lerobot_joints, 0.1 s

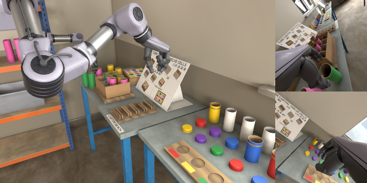R joints -6 49 132 34 -79 32, 438 -381 1133, 1 1 -100, 100 -1 1, 21, tips 15 29 124, 22 65 125, 5 65 125, -11 40 66, -27 37 60. L joints -9 46 95 79 -66 -65, 378 429 922, 0 0 -100, -50 87 0, 65, tips 15 -7 125, 24 -87 126, 5 -87 126, -11 -40 66, -27 -38 59. Torso joints 618. Base. Camera 36 -1027 1374, 41 82 -40, 89 -46 -4
{"right_j1.pos": -6.0, "right_j2.pos": 49.1, "right_j3.pos": 132.3, "right_j4.pos": 34.1, "right_j5.pos": -79.2, "right_j6.pos": 31.7, "right_grip.pos": 22, "right_thumb_x.pos": 14.7, "right_thumb_y.pos": 28.9, "right_thumb_z.pos": 123.9, "right_index_x.pos": 22.1, "right_index_y.pos": 64.9, "right_index_z.pos": 125.4, "right_middle_x.pos": 5.0, "right_middle_y.pos": 64.6, "right_middle_z.pos": 124.8, "right_ring_x.pos": -11.3, "right_ring_y.pos": 39.9, "right_ring_z.pos": 66.0, "right_little_x.pos": -27.0, "right_little_y.pos": 37.5, "right_little_z.pos": 59.6, "left_j1.pos": -9.1, "left_j2.pos": 46.5, "left_j3.pos": 95.3, "left_j4.pos": 79.2, "left_j5.pos": -65.8, "left_j6.pos": -65.4, "left_grip.pos": 68, "left_thumb_x.pos": 14.7, "left_thumb_y.pos": -6.7, "left_thumb_z.pos": 124.6, "left_index_x.pos": 24.1, "left_index_y.pos": -86.9, "left_index_z.pos": 125.6, "left_middle_x.pos": 5.0, "left_middle_y.pos": -87.2, "left_middle_z.pos": 125.9, "left_ring_x.pos": -11.3, "left_ring_y.pos": -39.7, "left_ring_z.pos": 65.6, "left_little_x.pos": -27.1, "left_little_y.pos": -37.9, "left_little_z.pos": 59.1, "t1.pos": 618.3, "forward.pos": 0.0, "left.pos": 0.0, "turn_left.pos": 0.0}

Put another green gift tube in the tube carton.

{"right_j1.pos": -6.0, "right_j2.pos": 49.0, "right_j3.pos": 132.3, "right_j4.pos": 34.0, "right_j5.pos": -79.3, "right_j6.pos": 31.7, "right_grip.pos": 22, "right_thumb_x.pos": 14.7, "right_thumb_y.pos": 29.0, "right_thumb_z.pos": 123.9, "right_index_x.pos": 22.0, "right_index_y.pos": 64.7, "right_index_z.pos": 124.6, "right_middle_x.pos": 5.0, "right_middle_y.pos": 64.6, "right_middle_z.pos": 124.7, "right_ring_x.pos": -11.4, "right_ring_y.pos": 39.9, "right_ring_z.pos": 66.1, "right_little_x.pos": -27.2, "right_little_y.pos": 38.1, "right_little_z.pos": 59.1, "left_j1.pos": -8.1, "left_j2.pos": 44.0, "left_j3.pos": 92.8, "left_j4.pos": 77.6, "left_j5.pos": -66.4, "left_j6.pos": -67.3, "left_grip.pos": 64, "left_thumb_x.pos": 14.7, "left_thumb_y.pos": -9.7, "left_thumb_z.pos": 124.6, "left_index_x.pos": 24.1, "left_index_y.pos": -84.4, "left_index_z.pos": 125.6, "left_middle_x.pos": 5.0, "left_middle_y.pos": -83.7, "left_middle_z.pos": 125.9, "left_ring_x.pos": -11.6, "left_ring_y.pos": -40.1, "left_ring_z.pos": 65.3, "left_little_x.pos": -27.3, "left_little_y.pos": -37.8, "left_little_z.pos": 58.5, "t1.pos": 618.3, "forward.pos": 0.0, "left.pos": 0.0, "turn_left.pos": 0.0}
